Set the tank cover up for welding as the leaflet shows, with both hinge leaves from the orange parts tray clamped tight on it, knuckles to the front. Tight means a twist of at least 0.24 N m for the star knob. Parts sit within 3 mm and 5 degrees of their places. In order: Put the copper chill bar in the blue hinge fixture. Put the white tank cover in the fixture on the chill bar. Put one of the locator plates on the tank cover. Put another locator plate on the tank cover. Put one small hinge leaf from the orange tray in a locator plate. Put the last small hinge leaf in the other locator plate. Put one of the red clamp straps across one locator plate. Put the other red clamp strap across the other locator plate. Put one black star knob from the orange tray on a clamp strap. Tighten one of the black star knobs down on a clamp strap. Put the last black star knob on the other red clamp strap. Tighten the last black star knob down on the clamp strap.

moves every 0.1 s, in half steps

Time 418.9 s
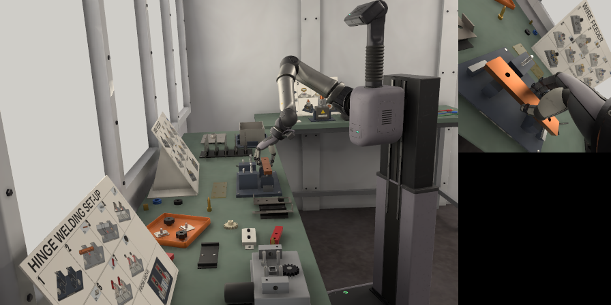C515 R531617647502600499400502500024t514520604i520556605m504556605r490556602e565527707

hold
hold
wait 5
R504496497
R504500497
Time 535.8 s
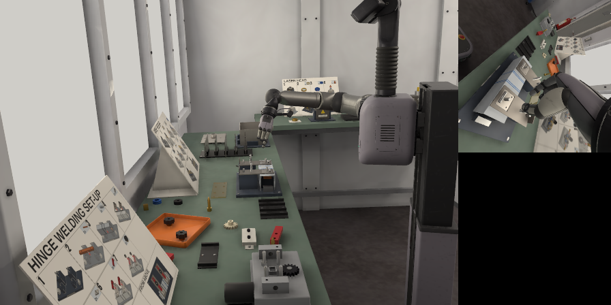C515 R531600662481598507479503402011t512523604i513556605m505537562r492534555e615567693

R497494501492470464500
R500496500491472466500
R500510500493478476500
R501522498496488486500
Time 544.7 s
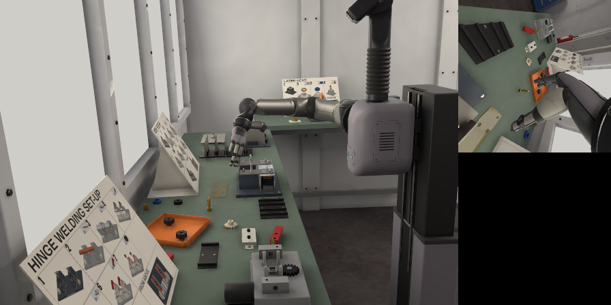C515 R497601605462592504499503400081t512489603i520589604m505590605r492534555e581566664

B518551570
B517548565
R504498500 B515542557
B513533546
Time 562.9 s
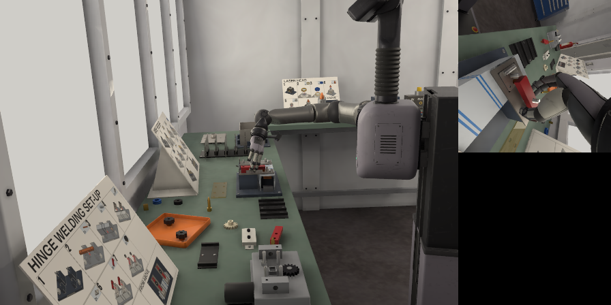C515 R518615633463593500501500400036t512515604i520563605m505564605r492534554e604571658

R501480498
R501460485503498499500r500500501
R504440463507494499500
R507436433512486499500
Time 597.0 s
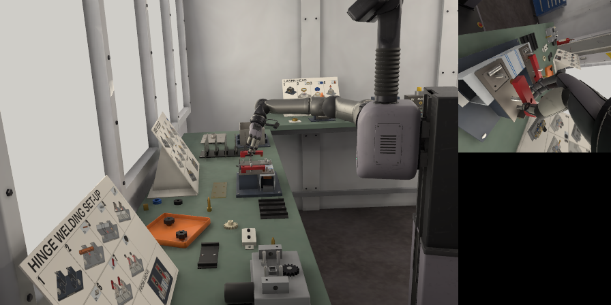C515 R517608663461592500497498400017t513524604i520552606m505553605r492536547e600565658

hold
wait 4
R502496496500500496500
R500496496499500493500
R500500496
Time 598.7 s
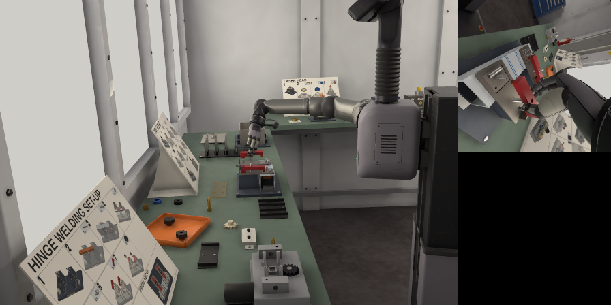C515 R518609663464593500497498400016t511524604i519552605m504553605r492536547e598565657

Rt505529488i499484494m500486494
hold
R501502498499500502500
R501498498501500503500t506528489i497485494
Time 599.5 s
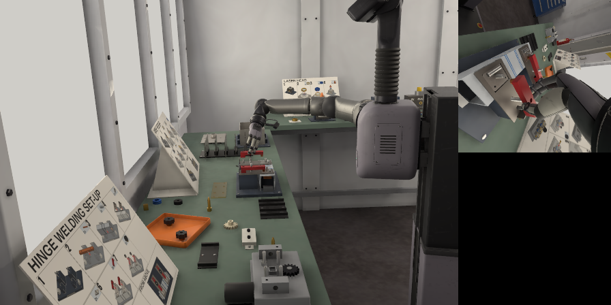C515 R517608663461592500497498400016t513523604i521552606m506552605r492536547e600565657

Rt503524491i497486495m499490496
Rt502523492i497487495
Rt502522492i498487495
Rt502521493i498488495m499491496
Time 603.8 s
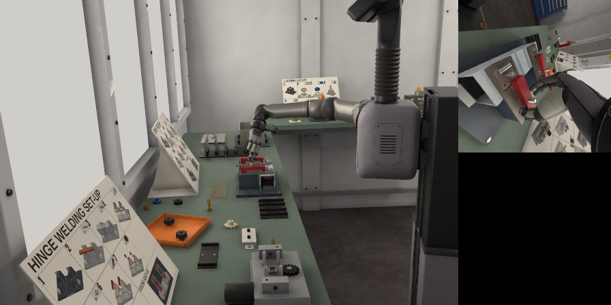C515 R517613663460592499500499400036t513515604i520563606m505564605r492534555e599567657

R500446496507514499500
R501448494511522497500
R501456494516530495500
R499466493518530496500
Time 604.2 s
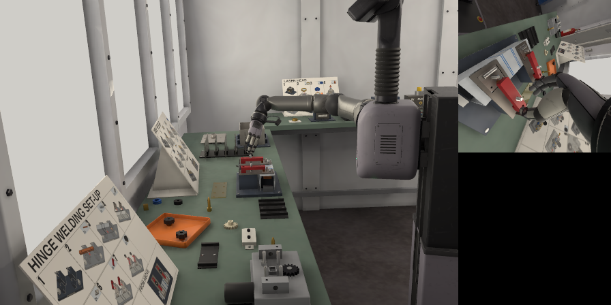C515 R518605663463592511486506401036t513515604i520563606m505564605r492534555e603563658

R498472495515528497500
R498478495514522499500
R500482496512520499500
hold
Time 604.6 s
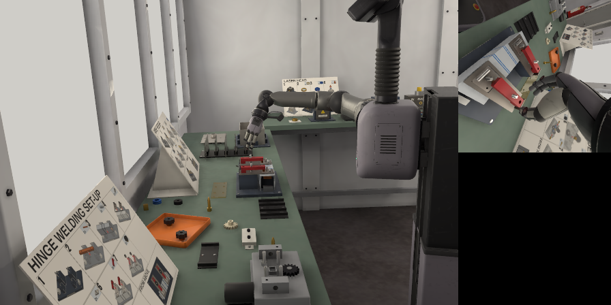C515 R517601663466591524473514405036t513515604i520563606m505564605r492534555e607561659

hold
hold
hold
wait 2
B501504500
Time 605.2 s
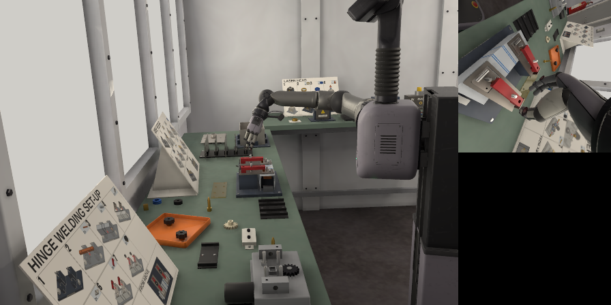C515 R517601663466591524472515405036t513515604i520563606m505564605r492534555e608561659

B505516500
B510531500
B513541500
B512541500
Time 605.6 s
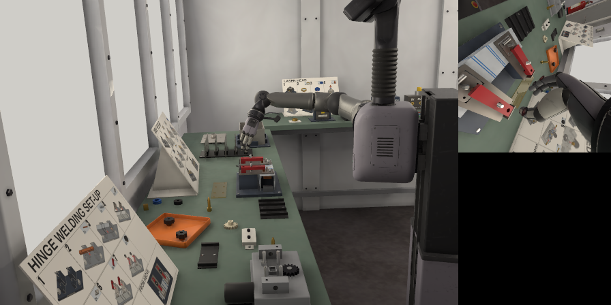C515 R511601652466591524472515405036t513515604i520563606m505564605r492534555e601561649

B510532500
R507500508 B505517500
hold
hold
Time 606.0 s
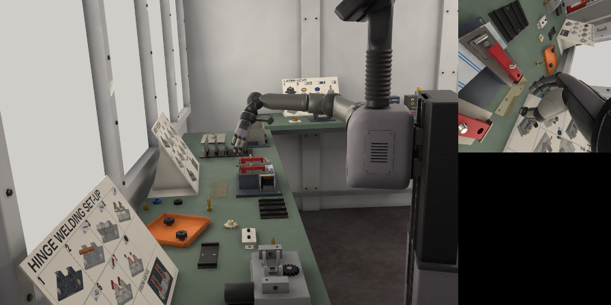C515 R505601644467591525472515405036t513515604i520563606m505564605r492534555e596561641

hold
hold
hold
hold
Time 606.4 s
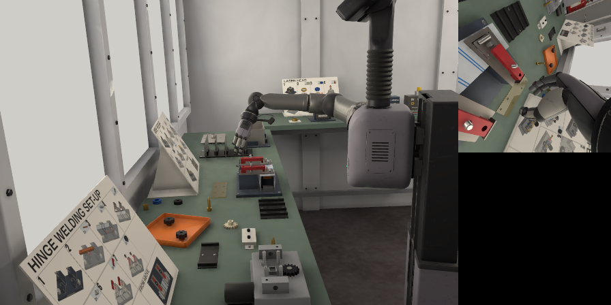C515 R506601645466591524472515405036t513515604i520563606m505564605r492534555e596561641

hold
hold
hold
R495498484t500499500i500502500m500502500
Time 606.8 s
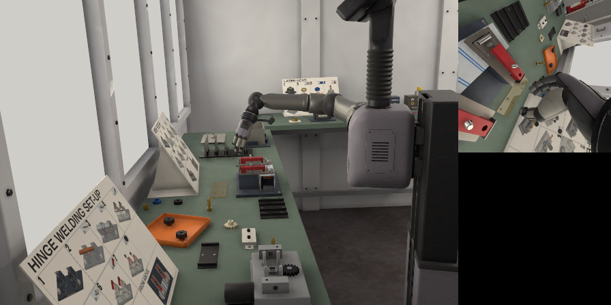C515 R506601645466591524472515405036t513515604i520563606m505564605r492534555e596561641

R488498468497502501500t500497500i500503500m500503500
R476498439494504503500
R466500411489508503500
R459500391486510506500
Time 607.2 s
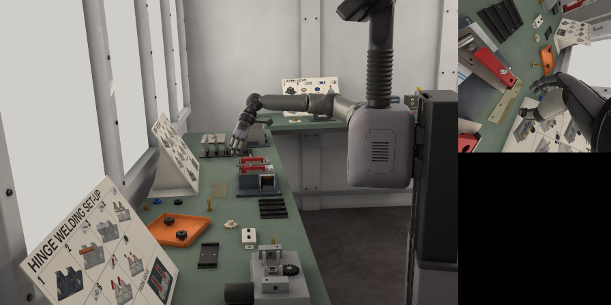C515 R502601636466591522469512406041t513512604i520566606m505567605r492534555e595561641

R453500381482512508500
R452498379481514510500
R453498377479516509500e465502493
R453498377479516509500e462504491
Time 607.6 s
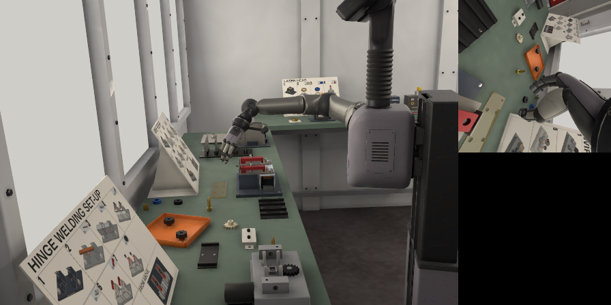C515 R494601615463592515461500408042t513512604i520566606m505567605r492534555e590560640

R452498374479514509500e457502488
R452498374479514509500e449500484
R452498374480516507500
R453498377479516505500
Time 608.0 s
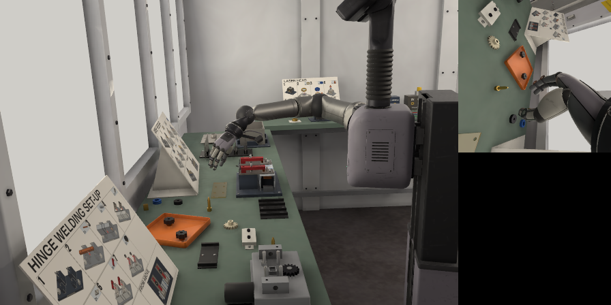C515 R486601596460591509454488412042t513512604i520566606m505567605r492534555e581560637

R453498377480516503500
R453498377481516501500e424482456
R451500376480516498500e422486451
R449498375483516493500
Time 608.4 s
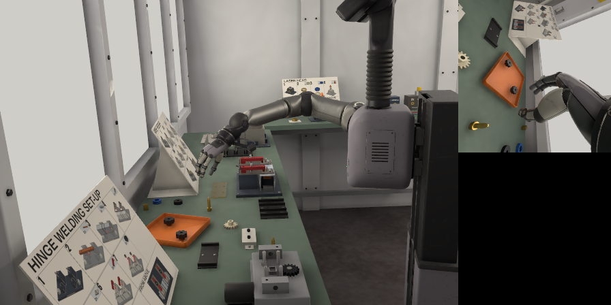C515 R476601572460592501445477420042t513512604i520566606m505567605r492534555e568557630

R449498375484518487500
R449506375488518480500
R449516379491518475500e413496401
R452534388495518468500e417514392
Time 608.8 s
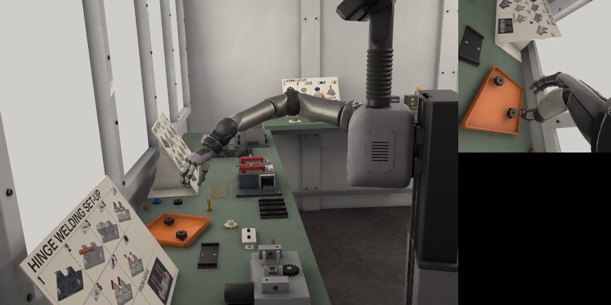C515 R467602551470595497434477428042t513512604i520566606m505567605r492534555e552554615

R457552399498516462500
R462568411501514460500
R467572426505510462500
R480564448504506472500
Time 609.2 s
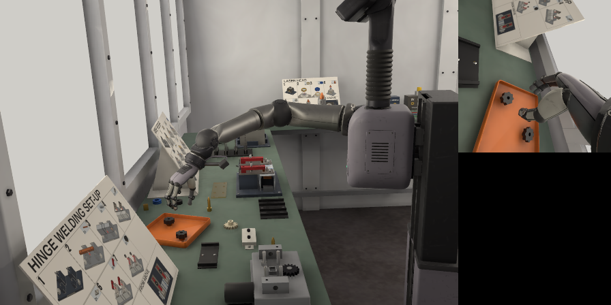C515 R461613535494600499425495435042t513512604i520566606m505567605r492534555e540560594

R491550470
R499528488500502496500
hold
hold
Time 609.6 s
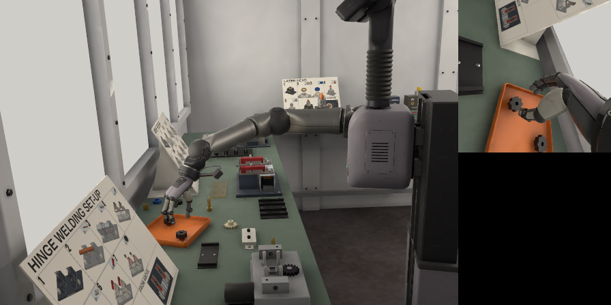C515 R460620531500600500423500436042t513512604i520566606m505567605r492534555e537564587

hold
hold
R500498500
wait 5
R503500499
hold
R502500501
hold
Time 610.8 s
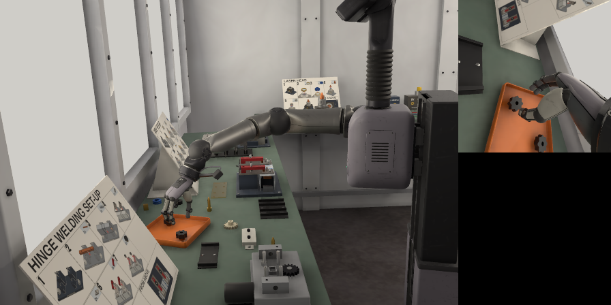C515 R459620531500600500423500436042t513512604i520566606m505567605r492534555e537564588

hold
R503498499
R503500499
R504510500
R504524502
R505546503
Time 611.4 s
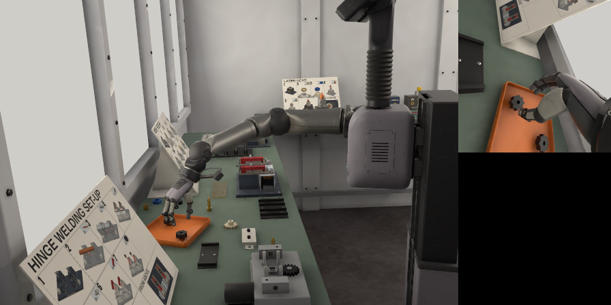C515 R460622531500600500423500436042t513512604i520566606m505567605r492534555e538565588

R504560502e498536495
R503558499e499538493
R504544497e498528492
R503524499e501518498
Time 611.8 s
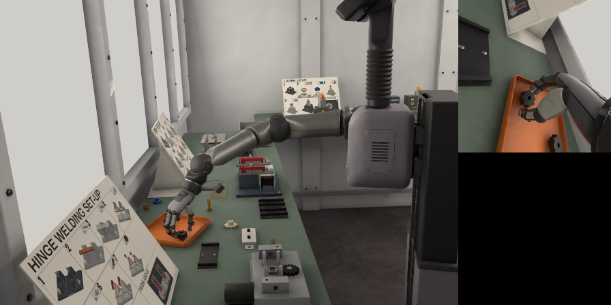C515 R460631532500600500423500436042t513512604i520566606m505567605r492534555e538570587

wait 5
R501498498
hold
hold
Rt500505500i500495500m500496500
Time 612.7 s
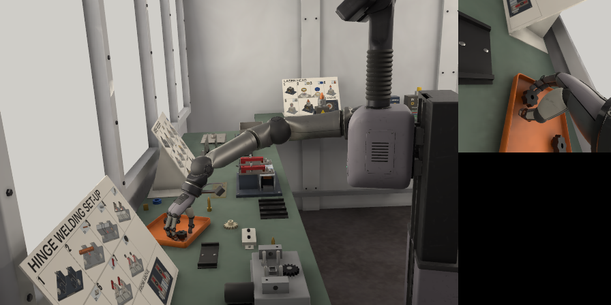C515 R460633532500600500423500436042t513512604i520566606m505567605r492534555e538571587

Rt500506500m500495500
Ri500494500m500495500
Rt500504500i500494500m500495500
Rt500503500i500494500m500495500
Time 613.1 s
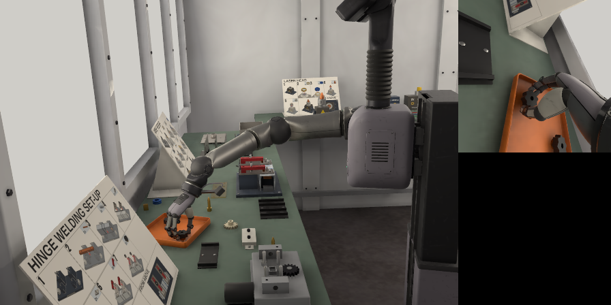C515 R460633532500600500423500436031t513517604i520560606m505561605r492534555e538571587

Rt500500501i500498500m500495500
Rt500499500m500495500
Rt501514497i499492498m500495498r500500499
Rt503528491i498485495m500490495r500500497
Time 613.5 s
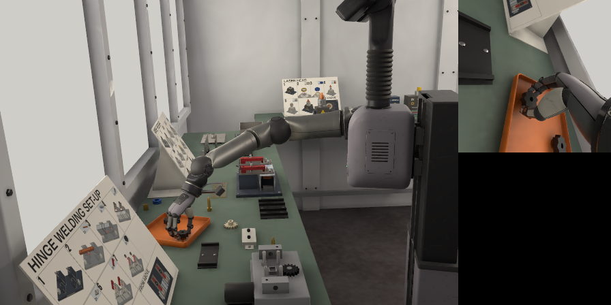C515 R460633532500600500423500436027t513518604i520557606m505557605r492534555e538571587

Rt503528491m500490495
Rt503527491i498485496m500488496
R503490499i498485495r500500498
R503478499r500500498
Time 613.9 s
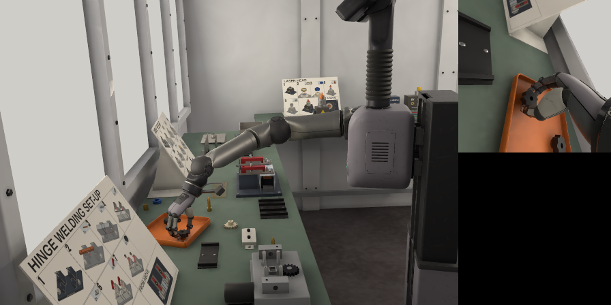C515 R460632532500600500423500436025t513519604i521557606m506557605r492534552e538571587

R503462499r500500498
R504450502501498503500
R504450505m499489495r500500498
R506462506500496504500
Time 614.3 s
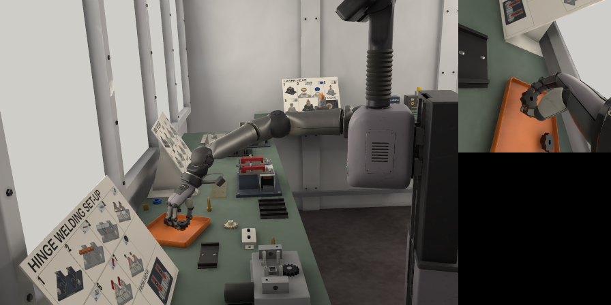C515 R460625532499600500424499435025t513519604i521557605m505556605r492534550e538567589

R505478503
Rt503527491r500501498
hold
hold
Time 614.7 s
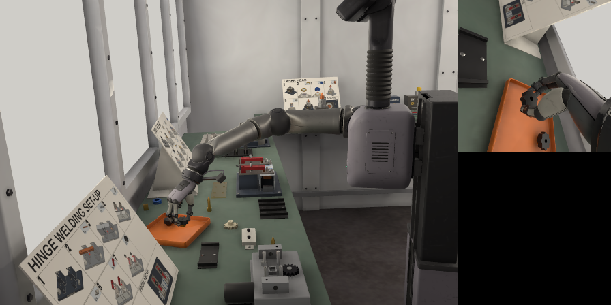C515 R461623533498600500425498434025t513519604i520557605m505556605r492535548e538565591

R506486506498498504500
R512470516498494508500m500490496r499501499
R522442535497488519500
R532422549497482526500e542462591
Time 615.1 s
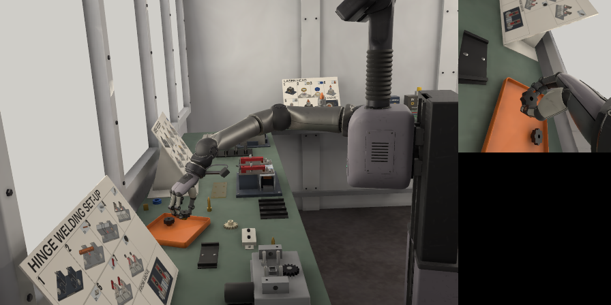C515 R463617536491600498428492431025t513519604i520557605m505556605r491536547e540562596

R543410564498478533500t503529490i497484495m500489496e555464605
R550412575500474534500t504532487i497482494m500487494e568476610
R556432585504470534500t504535485i497480493m500485494e575486604
R561454594511468531500t504537484m499484493e583504599
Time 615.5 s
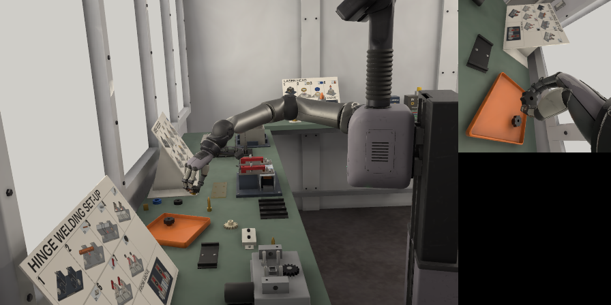C515 R471603550471596496443479420025t513519604i520557606m506556605r491536547e551557615

R563476602515466526500t504536484i497479492e588516590
R566488609519466519500e589524580
R566496613523464512500
R568500614526464507500
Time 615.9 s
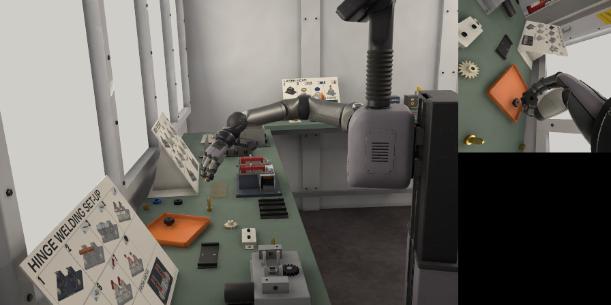C515 R481601570460592500463484409024t512520604i519557606m504556605r491536547e566560629

R568500614527464501500
R568500614527464496500
R567500616527464492500
R567498616527464487500e552504521
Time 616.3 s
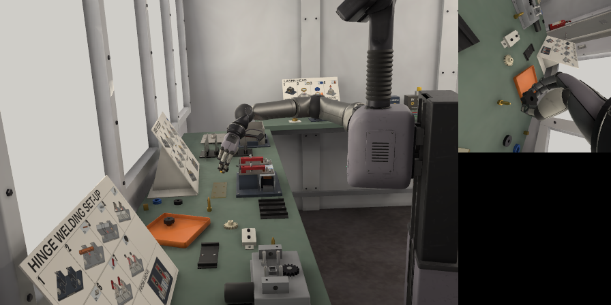C515 R493601590461592506483499401024t512520604i519557606m504556605r491536547e579561637

R565498615523464483500
R564498614521464477500
R560498612515464472500
R557498608511466467500
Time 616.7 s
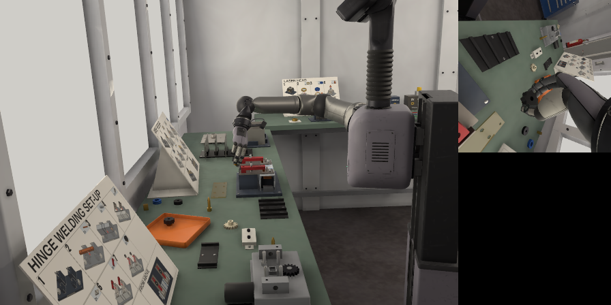C515 R504601611471595510505512401024t512520604i519557606m504556605r491536547e585561639

R554496602503468465500
R550494597496472461500
R546498591490476460500
R541506579487482461500e454510484
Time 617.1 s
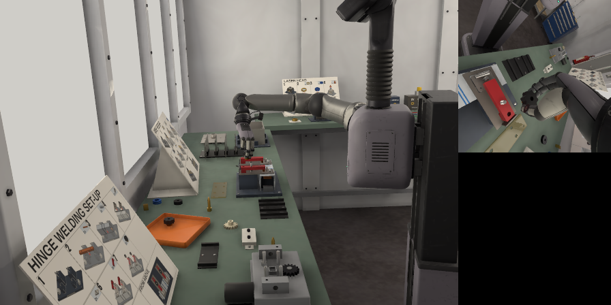C515 R514601628491600503523505403024t512520604i519557606m504556605r491536547e582559637

R529520552489488474500
R516530525494494486500
R506524506
hold
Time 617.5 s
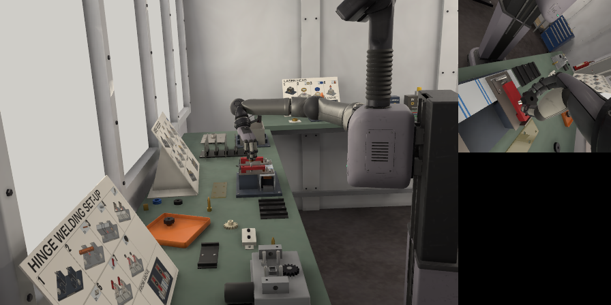C515 R517605632500600499527499404024t512520604i519557606m504556605r491536547e578562636

R501502498503500499500
hold
hold
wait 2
Rt503535484
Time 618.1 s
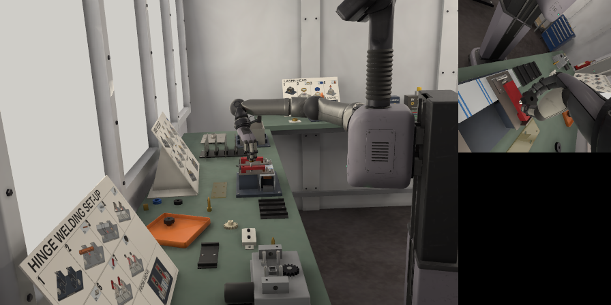C515 R517605633500600500527500404024t512520604i519557606m504556605r491536547e578562636

hold
R500496496
hold
hold
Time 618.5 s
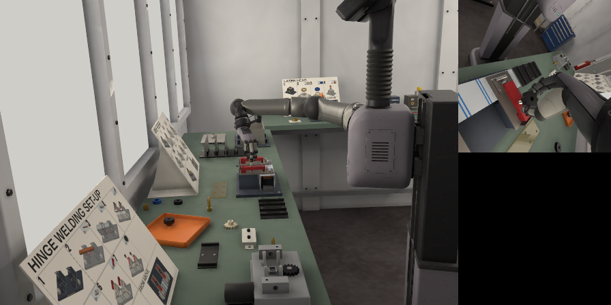C515 R516605632500600500527500404024t511520604i519557606m503556605r491536547e578562636

hold
R499502497
R497504496
R499508497
R500508496
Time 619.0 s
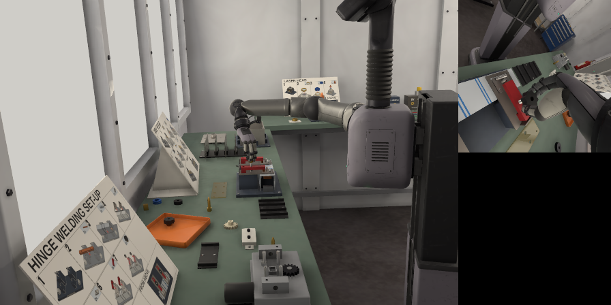C515 R516606632500600500527500404024t511520604i519557606m503556605r491536547e578562636

R502510496
R502510496
R501512498
R499510497
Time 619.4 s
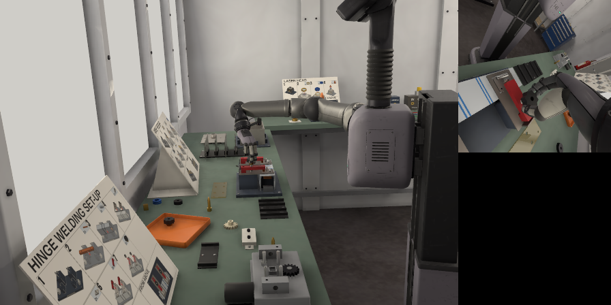C515 R516608632500600500527500404024t511520604i519557606m503556605r491536547e578563636

R499506497
hold
hold
R499502497500546500500
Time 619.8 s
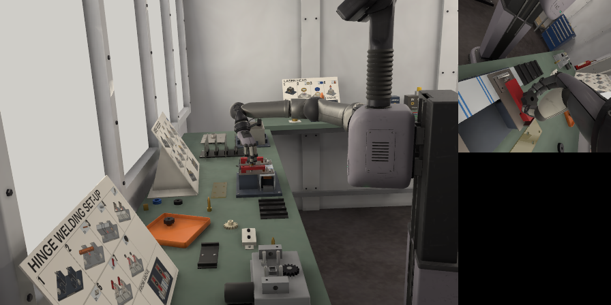C515 R516609632500600500526500403024t511520604i519557605m504556605r491536547e578563636

R499502497500592500500
R499502497500626500500
R499502497499636502500
R499502497499638502500
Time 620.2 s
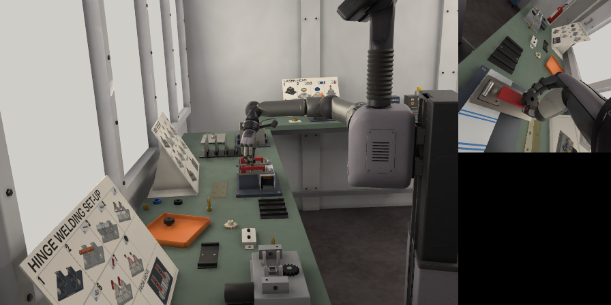C515 R516609632501600501456501410024t510520604i519557605m504556605r491536547e593563641

R499502497499638502500
R499502497499634502500
R499502497499630502500
R499502497498626504500
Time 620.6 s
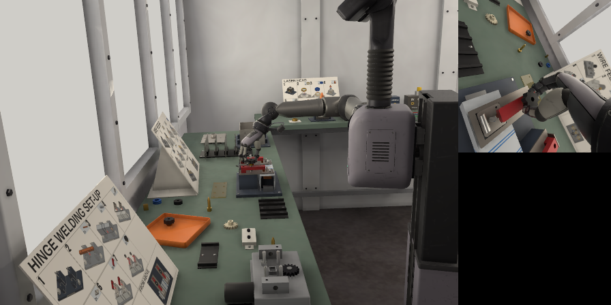C515 R516609632501600501405502469024t509520604i519556605m504557605r491536547e610563642

R499502497498622504500t508536484m501484493
R499502497499624502500
R499502497500630500500
R499502497502636501500
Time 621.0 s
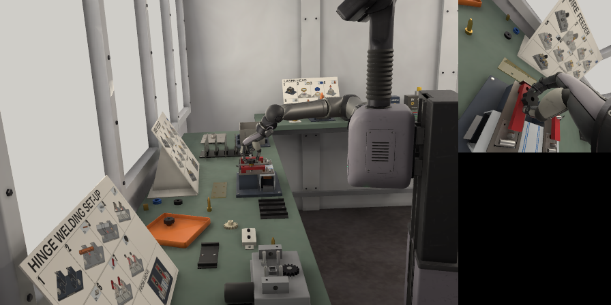C515 R516609632501600499410502543024t509520604i519557605m505557605r491536547e611563642

R499502497502638501500
R501502498502638501500e398500495
R501502498502638501500
R500502496502640501500
